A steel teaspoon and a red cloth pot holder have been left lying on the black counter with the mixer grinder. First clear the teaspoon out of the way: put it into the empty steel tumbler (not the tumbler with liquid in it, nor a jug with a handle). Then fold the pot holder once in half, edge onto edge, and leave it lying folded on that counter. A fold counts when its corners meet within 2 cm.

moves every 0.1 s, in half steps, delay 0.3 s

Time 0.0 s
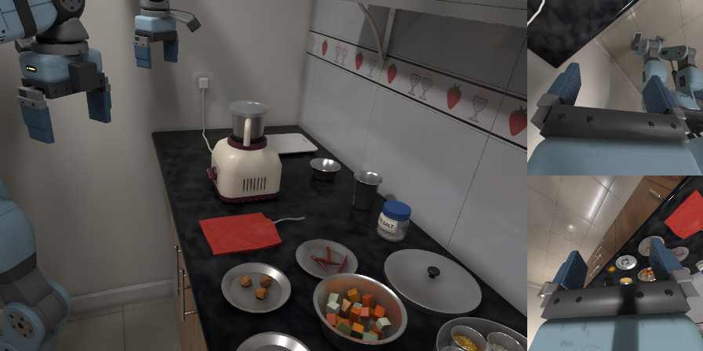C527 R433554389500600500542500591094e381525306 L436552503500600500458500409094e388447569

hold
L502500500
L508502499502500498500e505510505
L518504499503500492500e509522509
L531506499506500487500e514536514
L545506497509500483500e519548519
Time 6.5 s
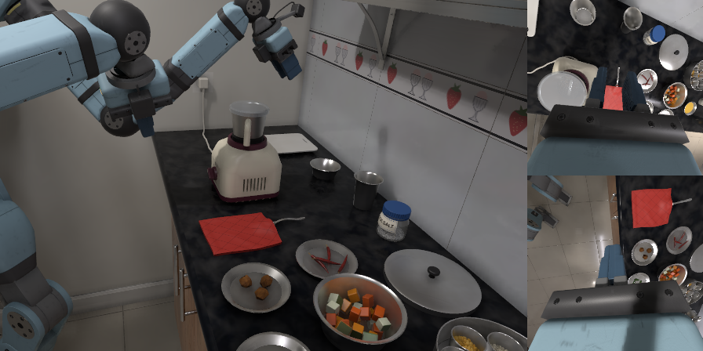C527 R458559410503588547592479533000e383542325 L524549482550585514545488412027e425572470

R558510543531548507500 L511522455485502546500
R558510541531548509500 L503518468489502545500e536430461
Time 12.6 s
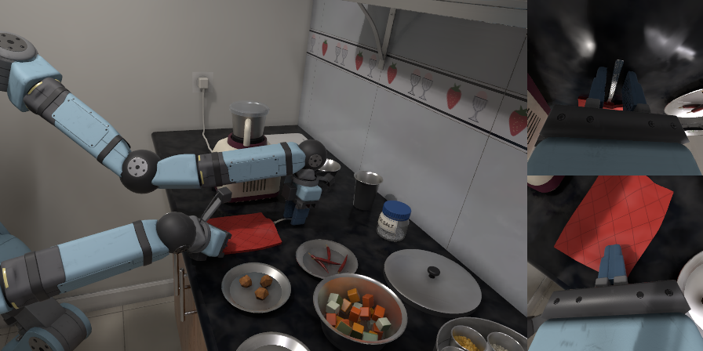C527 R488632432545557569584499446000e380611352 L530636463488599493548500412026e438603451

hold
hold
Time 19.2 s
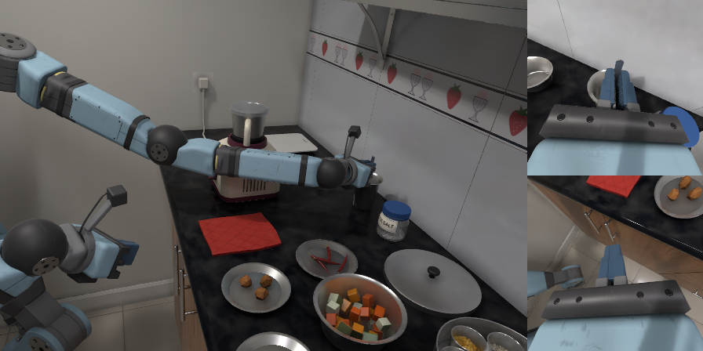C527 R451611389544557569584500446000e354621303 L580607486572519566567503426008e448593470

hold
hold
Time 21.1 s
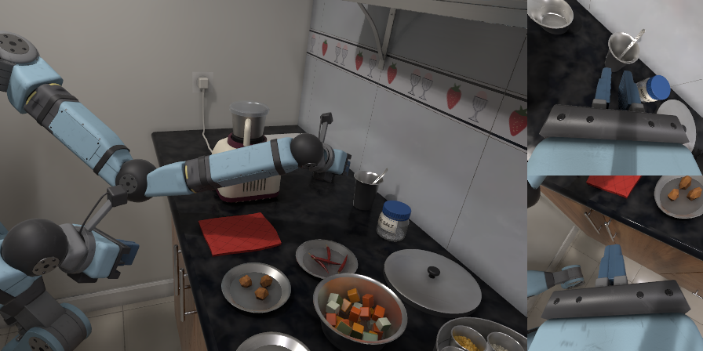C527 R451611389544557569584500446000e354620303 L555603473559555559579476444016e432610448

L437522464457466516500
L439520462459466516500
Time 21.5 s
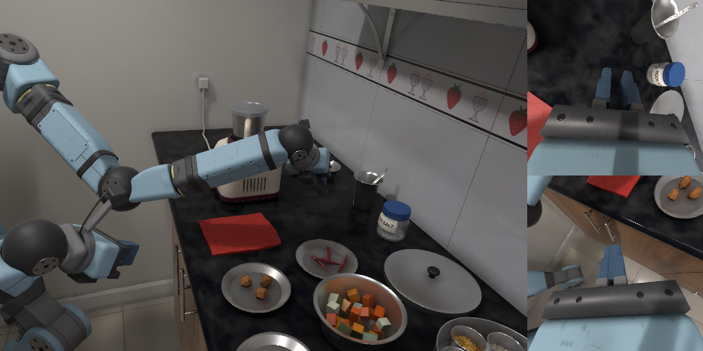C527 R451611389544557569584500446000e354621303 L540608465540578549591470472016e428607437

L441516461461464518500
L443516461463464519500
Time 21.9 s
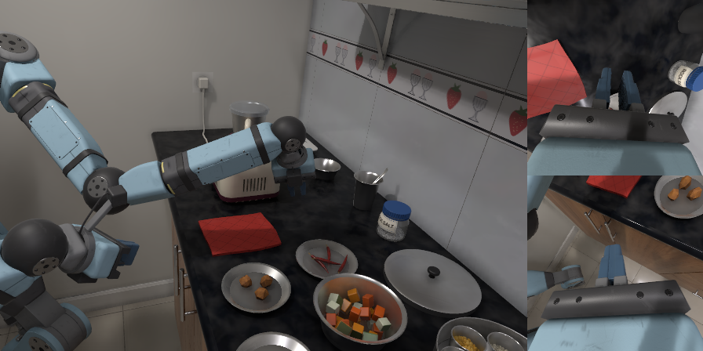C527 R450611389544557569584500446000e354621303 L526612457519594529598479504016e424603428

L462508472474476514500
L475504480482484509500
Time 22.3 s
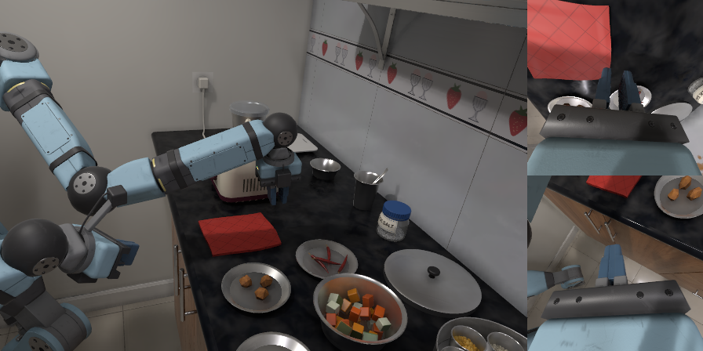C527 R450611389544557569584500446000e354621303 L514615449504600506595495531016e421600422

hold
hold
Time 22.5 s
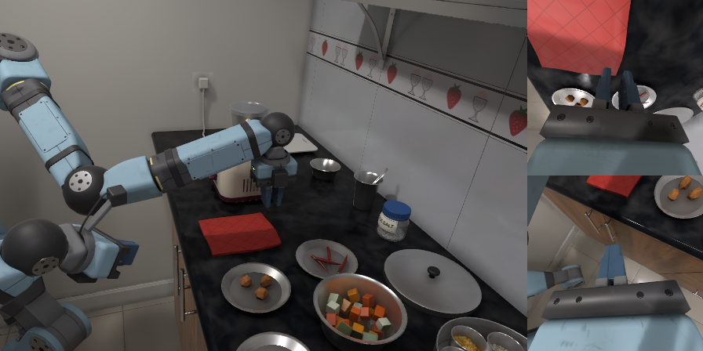C527 R451611389544557569584500446000e354621303 L512616447501600500593499536016e420599421

L501518504500500500519
L502536510
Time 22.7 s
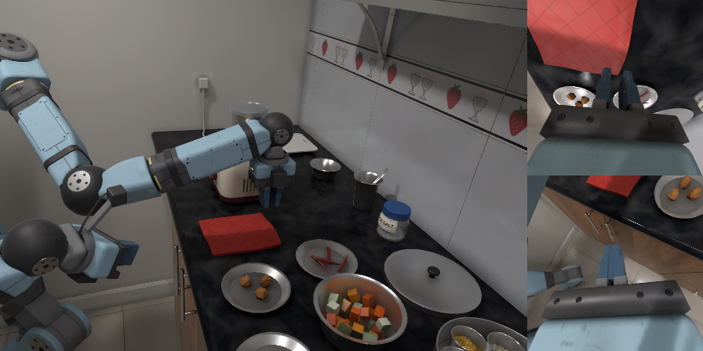C527 R450611389544557569584500446000e354620303 L512616447500600500593500537016e420599421

L504554517
L505564519
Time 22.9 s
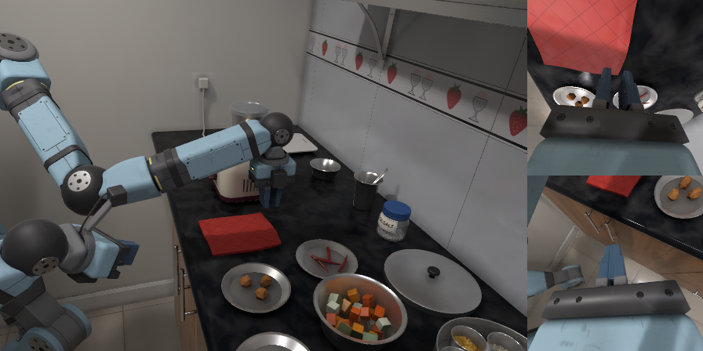C527 R450611389544557569584500446000e354620303 L512617448500600500593500537016e420600421

L504562515
L503552509
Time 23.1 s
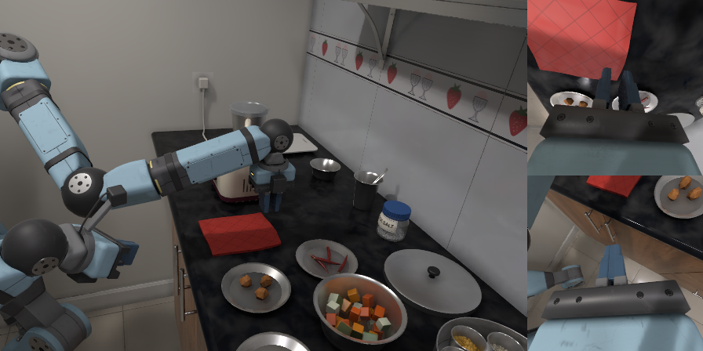C527 R451611389544557569584500446000e354620303 L513623450500600500593500537016e420602422

L501542504
L500530502
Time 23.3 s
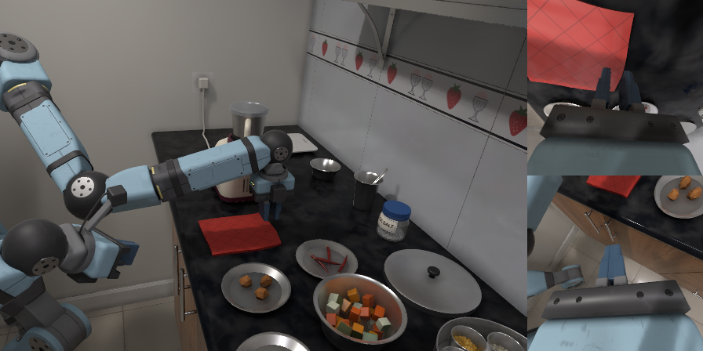C527 R451611389544557569584500446000e354621303 L513630451500600500593500537035e419605424

L500516500
hold
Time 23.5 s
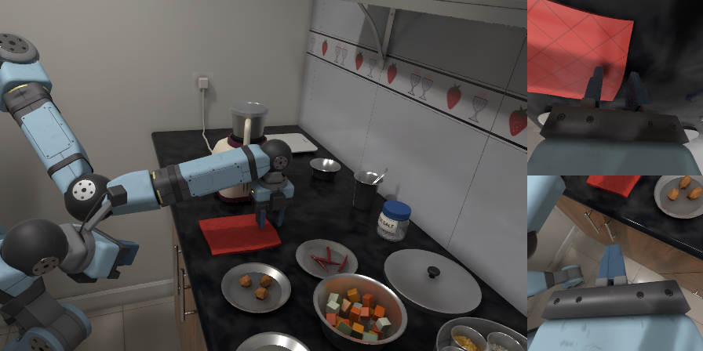C527 R451611389544557569584500446000e354620303 L513635452500600500593500537035e419607425

hold
hold
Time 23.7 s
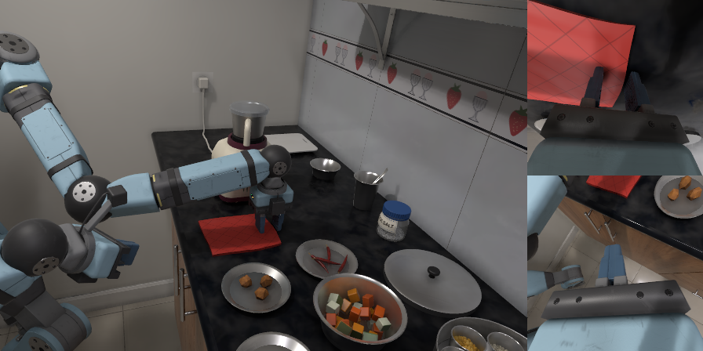C527 R450611389545557569584500446000e354620303 L513636452500600500593500537034e418607425

L500506500500500500494
hold
hold
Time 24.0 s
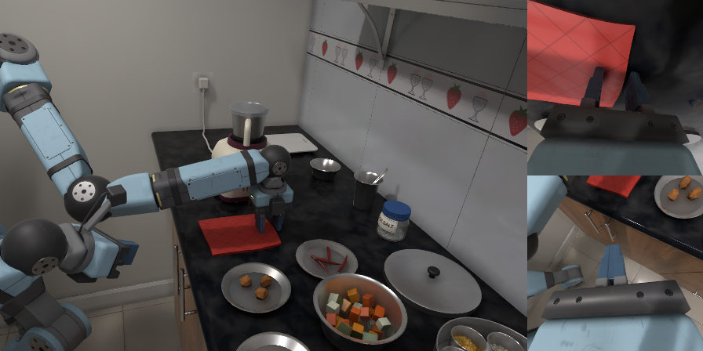C527 R450611389544557569584500446000e354620303 L513636452500600500593500537034e419607425

L500506502500500500494
hold
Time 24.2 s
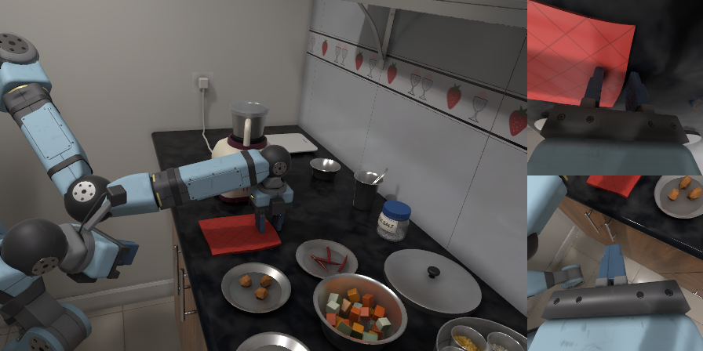C527 R450611389545557569584500446000e354621303 L513636452500600500593500537029e419607425

L500506500500500500494
hold
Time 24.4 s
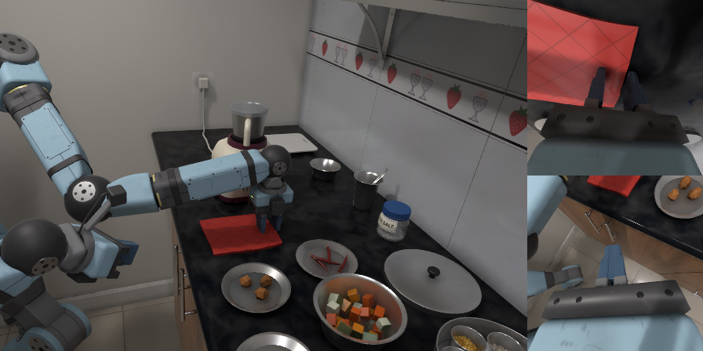C527 R450611389544557569584500446000e354621303 L513636452500600500593500537023e419607425

L500506500500500500494
hold
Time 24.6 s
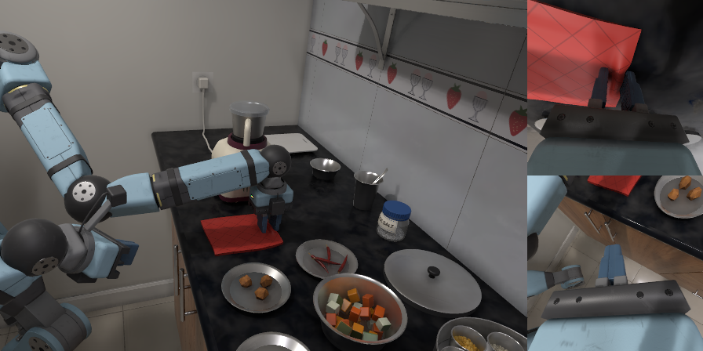C527 R450611389545557569584500446000e354621303 L513636452500600500593500537017e419607425

L500506500500500500497
hold
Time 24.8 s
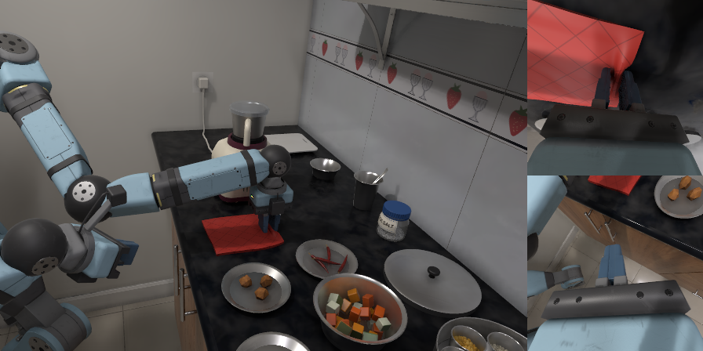C527 R450611389545557569584500446000e354621303 L513636452500600500593500537011e418607425

L500506500500500500497
hold
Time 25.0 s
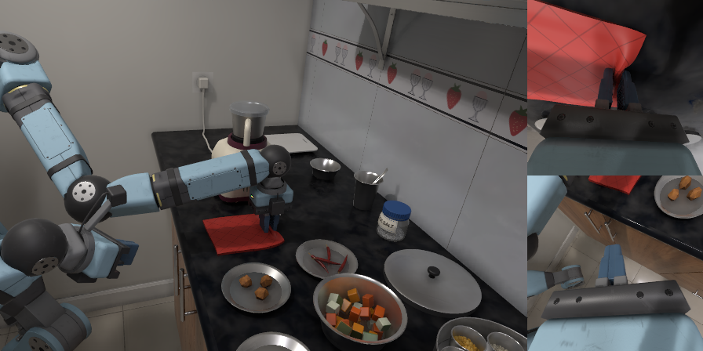C527 R450611389545557569584500446000e354621303 L513636452500600500593500537008e418607425

hold
hold
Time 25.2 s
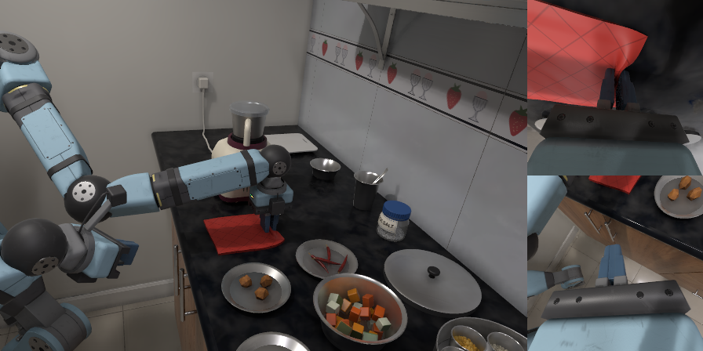C527 R450611389545557569584500446000e354620303 L513636452500600500593500537005e418607425

hold
Le498512510
Re497506506 Le499534530
L500506502e499548546
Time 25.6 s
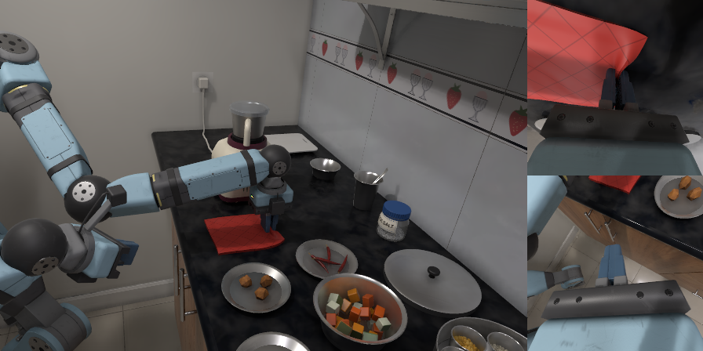C527 R450611389545557569584500446000e354620303 L513636452500600500593500537005e418607425

Le500550555
Le501548559
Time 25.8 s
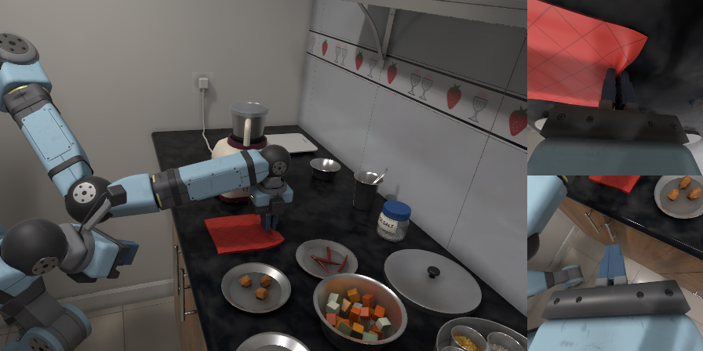C527 R450611389544557569584500446000e354621304 L513636452500600500593500537005e418611428

Le502544563
Le504538565
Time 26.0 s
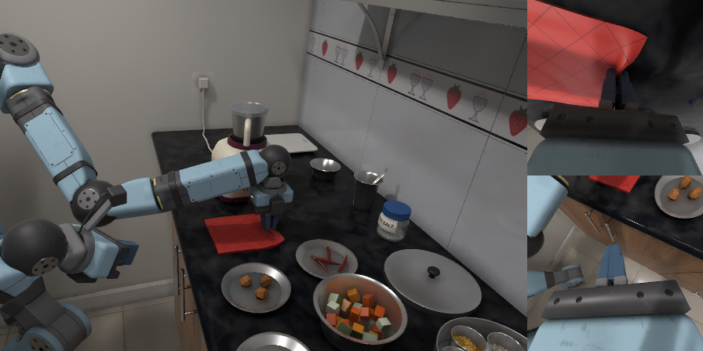C527 R450611389544557569584500446000e354621304 L513636452500600500593500537005e418616434

L500506500e505530559
Le503518535
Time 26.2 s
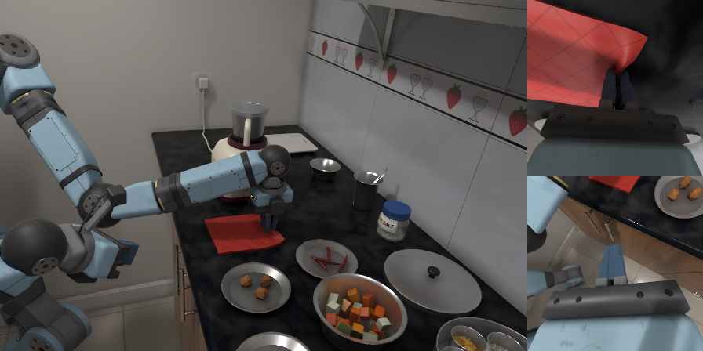C527 R450611389544557569584500446000e354621304 L513636452500600500593500537005e419621441

hold
hold
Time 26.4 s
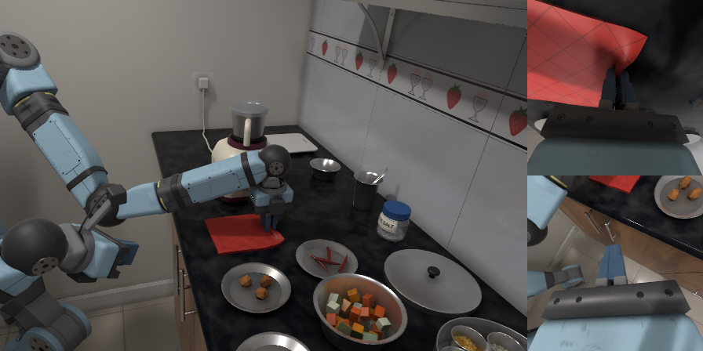C527 R450611389544557569584500446000e354621304 L513636452500600500593500537005e419624447

hold
Le501510520
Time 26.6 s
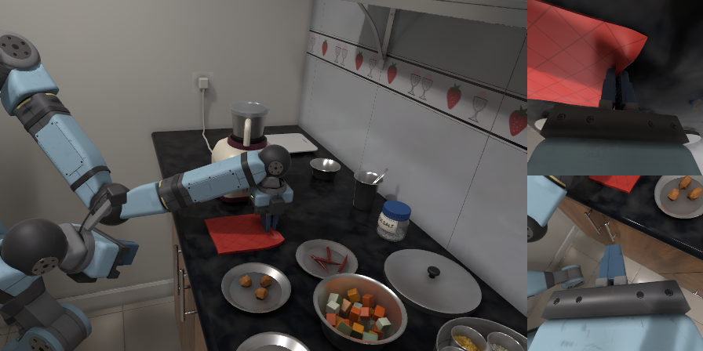C527 R450611389544557569584500446000e354621304 L513636452500600500593500537005e419625448

Le504518543
Le506518554
Le506516554
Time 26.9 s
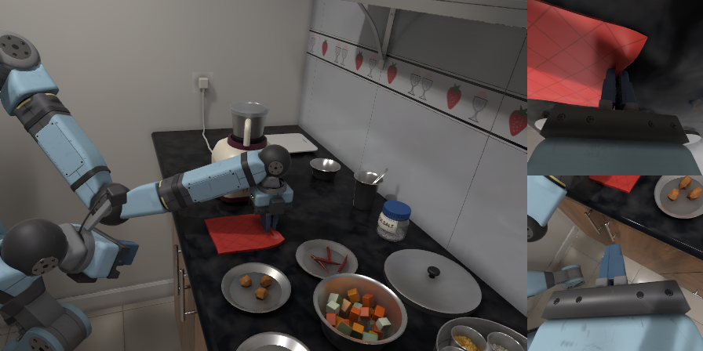C527 R450611389544557569584500446000e354621304 L513636452500600499593500537005e420625450

L498498500503500494500e500514538
L498488500506500487500e489516519
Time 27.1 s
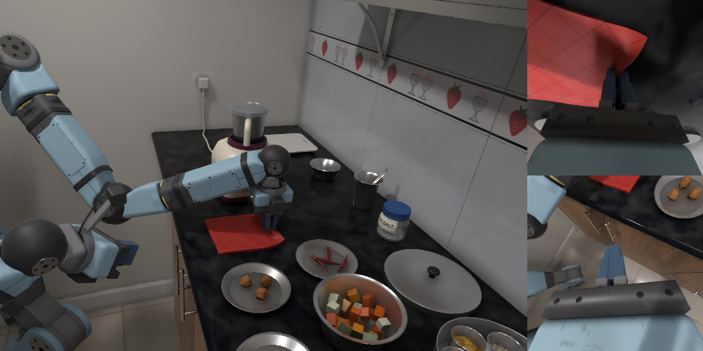C527 R450611389544557569584500446000e354621304 L513636452500600500593500537005e420627456

L494476497509500479500
L492464497510500471500
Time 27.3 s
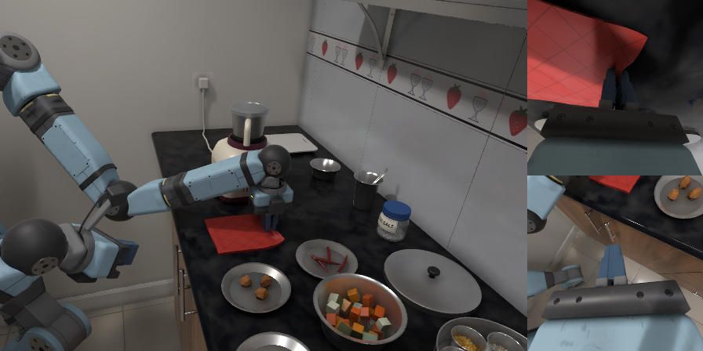C527 R450611389545557569584500446000e354621304 L513636452501600500593499537005e421629460

L487456494513500466500
L479456491513500466500
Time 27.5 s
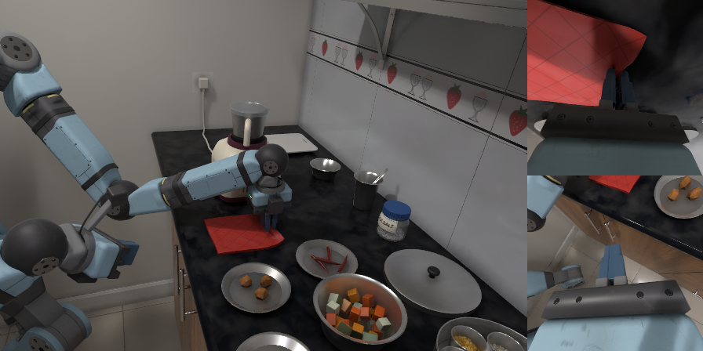C527 R451611389544557569584500446000e354621304 L513634452507600503593492536005e419631461

L466460487513500470500
L454466481512500472500
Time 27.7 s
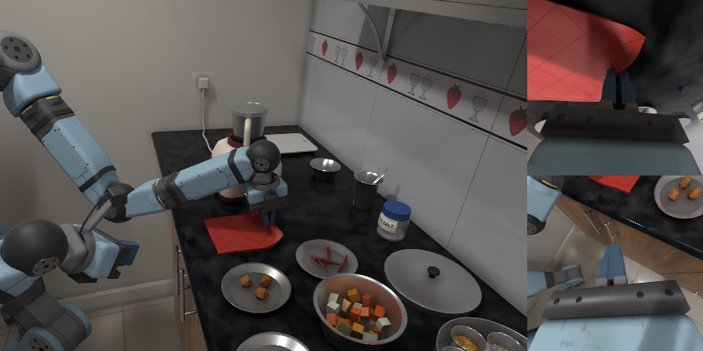C527 R451611389544557569584500446000e354621304 L512630452519598507591479536005e415634462

L447476478510500475500
L443486477510500477500e450534511
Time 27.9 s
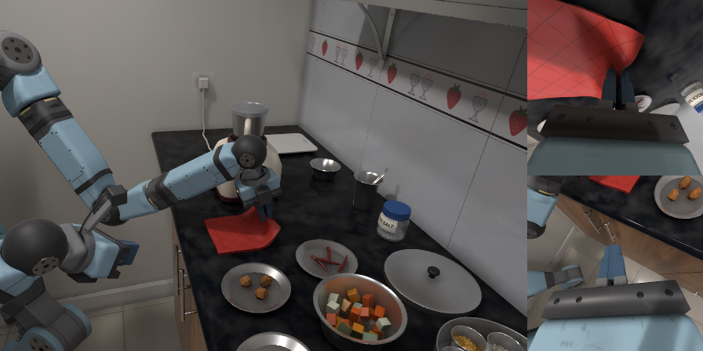C527 R451611389544557569584500446000e354621304 L510626451529595511588469535005e413635462

L441498477509500481500e445534514
L443512477506500485500e442532509
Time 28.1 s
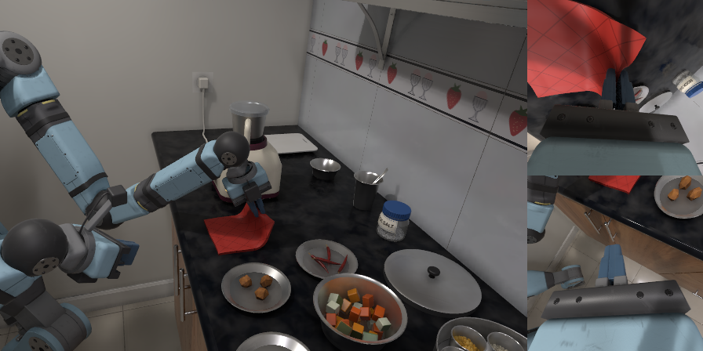C527 R451611389544557569584500446000e354621304 L503621448542589516583455533005e406641462

L450526480504500488500e442530509
L460536484503500490500e446528512
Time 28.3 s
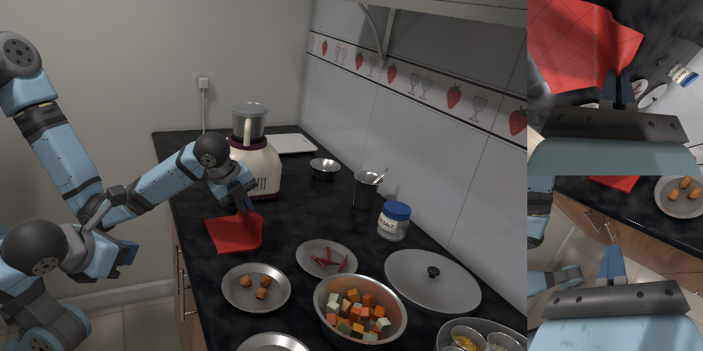C527 R451611389544557569584500446000e354621304 L497620445549585519579447531005e400645464

L471540490503500492500e460522524
L481538491e473516530
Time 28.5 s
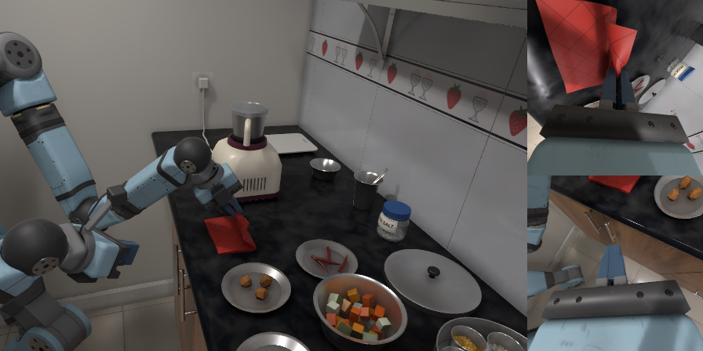C527 R450611389544557569584500446000e354621304 L490622443554582521576443530005e393648465

R500500500 L490526497
hold
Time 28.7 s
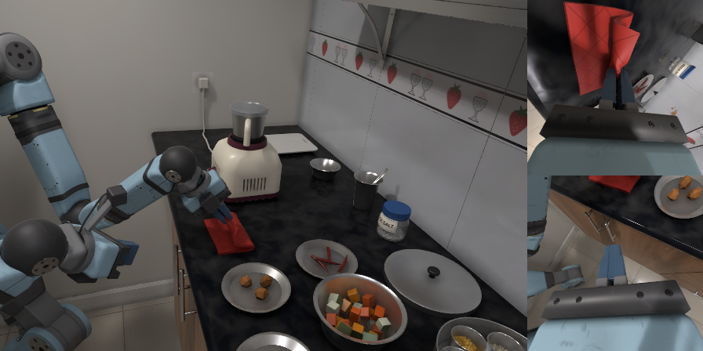C527 R450611389544557569584500446000e354621304 L486626441556580522574440529005e388651467

L498502500
hold
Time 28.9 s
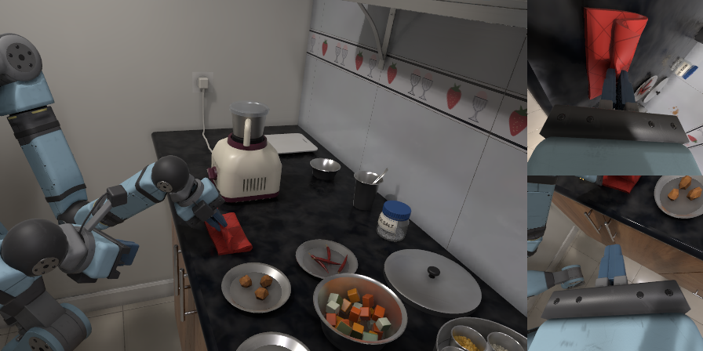C527 R451611389544557569584500446000e354621304 L485630441557579522574439529005e386652469

hold
L502500500500500498528
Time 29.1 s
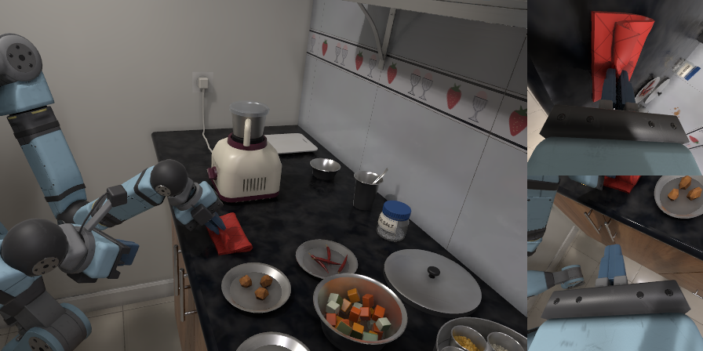C527 R450611389544557569584500446000e354621304 L484630441557579522574439529005e386652469

hold
hold
hold
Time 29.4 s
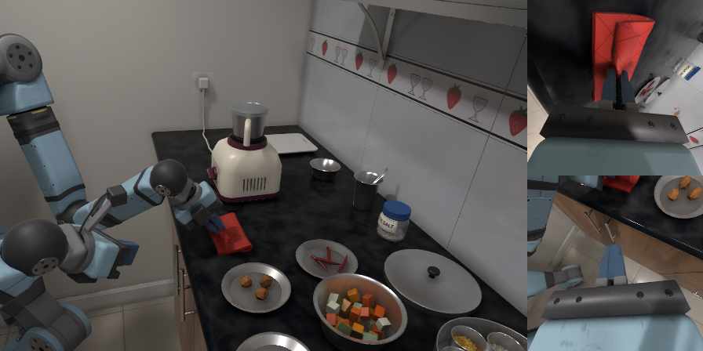C527 R450611389544557569584500446000e354621304 L484630441557579522574439529005e386652469

L498500500
L489496494e502502510
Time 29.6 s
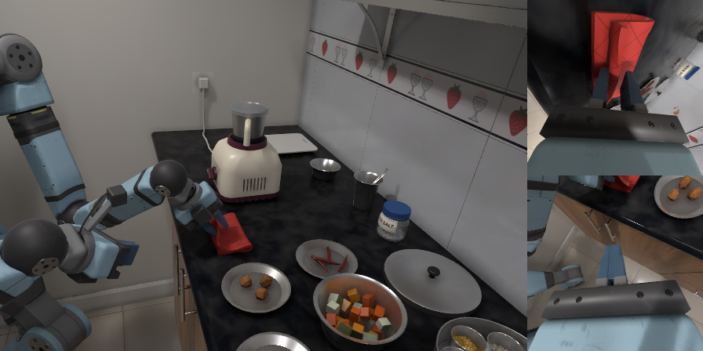C527 R450611389544557569584500446000e354621304 L485630441558579522573438529033e386652470

L474492488e498502512
L462484484e490504500
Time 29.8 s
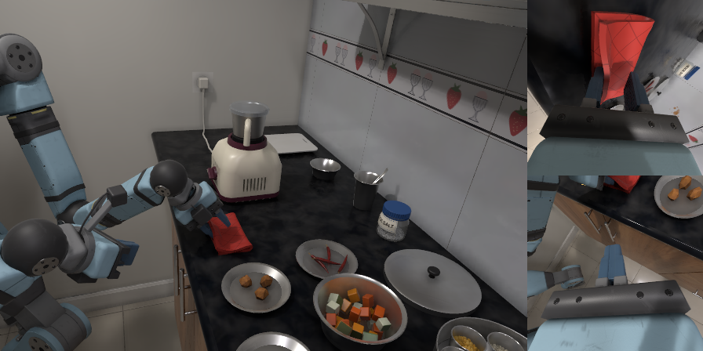C527 R450611389544557569584500446000e354621304 L484630441558579522573438529033e386652470

L454474481e494502501
L461454480e512496500
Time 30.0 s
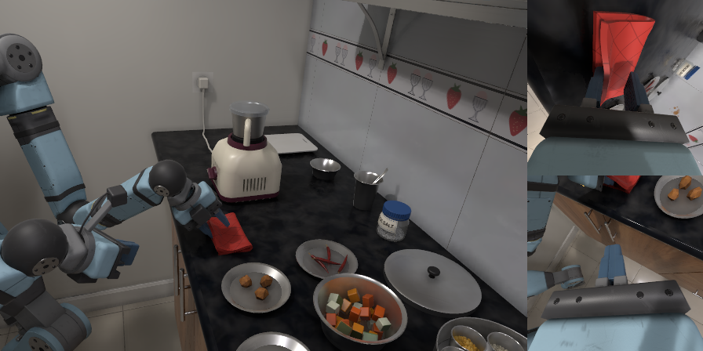C527 R451611389544557569584500446000e354621304 L483630440558579522573438529033e386652471

L472436484502500498500e528488486
L482428485e533482471
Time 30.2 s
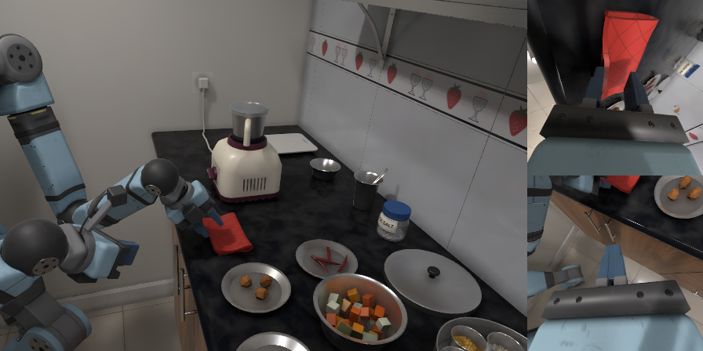C527 R450611389544557569584500446000e354621304 L478628438558579522573438529033e385653471

L488428484502500498500e520480446
L492440489501500496500e502484436
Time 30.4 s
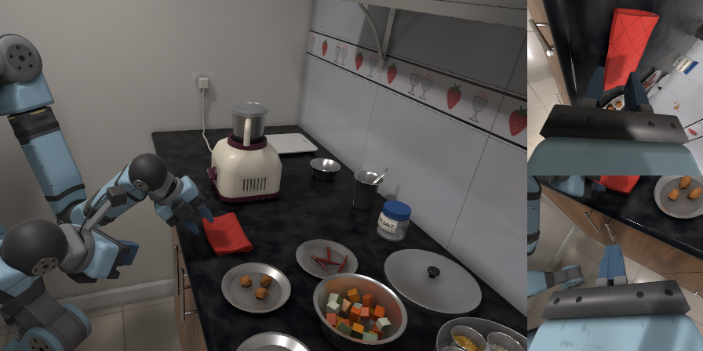C527 R450611389544557569584500446000e354621304 L474622436558578522573438529033e388651470

L495458493e493488440
L498478498e494492461
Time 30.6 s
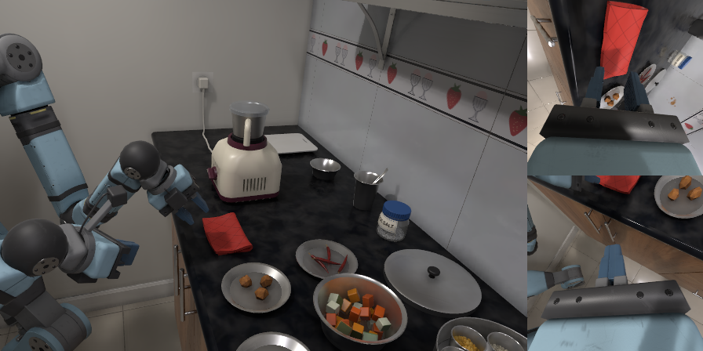C527 R451611389544557569584500446000e354621304 L472614434559578523572437528033e390649464

L500492498
hold
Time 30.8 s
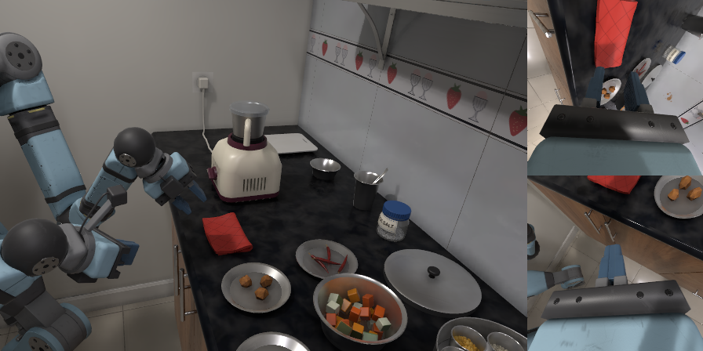C527 R450611389544557569584500446000e354621304 L471608433560577523572436528033e389648458

hold
hold
